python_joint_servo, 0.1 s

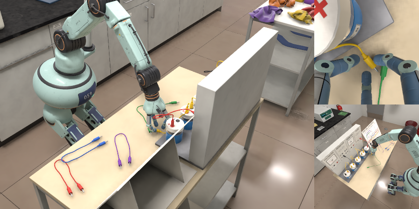R joints 15 32 95 11 33 137, 536 -136 33, 19 1 -98, -92 -34 -18, 27, tips 0 -22 147, 19 11 147, -19 11 147. Torso joints 205. Base. Camera 1028 -1092 984, -37 70 -61, 88 48 2
arm.servo_j([0.263, 0.551, 1.658, 0.185, 0.578, 2.395])
arm.gripper.move(0.027)
arm.move_thumb(0.000, -0.022, 0.147)
arm.move_index(0.019, 0.011, 0.147)
arm.move_middle(-0.019, 0.011, 0.147)
torso.move(0.205)
base.move(0.000, 0.000, 0.000)

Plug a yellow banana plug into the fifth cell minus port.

arm.servo_j([0.260, 0.585, 1.601, 0.161, 0.653, 2.413])
